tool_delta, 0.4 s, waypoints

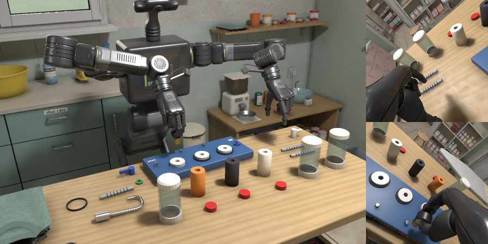R -37 463 1025, 0 100 0, 44 0 -90, 11, tips 15 33 124, 24 58 126, 7 58 125, -10 43 56, -22 41 51. L 325 473 1145, 0 100 0, -41 0 91, 55, tips 15 2 124, 15 -93 125, 6 -44 74, -10 -40 66, -22 -39 60. Camera 576, -1 39 92, 100 3 0

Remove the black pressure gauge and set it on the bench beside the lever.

R411501500500500500489t502521492i498488496m499490496r500500500l500500500 L554502510500500500474t500482483i501519482m500500500r500500500l500500499
